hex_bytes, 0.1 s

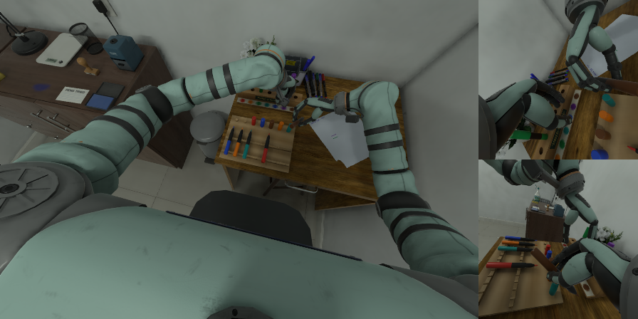R 186 472 313, -47 84 -27, -68 -15 72, 10, tips 13 27 104, 17 50 105, 3 50 105. L 135 452 389, 0 100 2, -75 1 -66, 25, tips 13 -20 105, 20 -58 105, 6 -58 105. Base. Camera 577, -3 94 35, 100 3 0

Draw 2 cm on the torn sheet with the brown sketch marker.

73C7747897D88998C0FFF80080080080080080080080080081F88388A800800800AFB800800800800800800800800800800800800
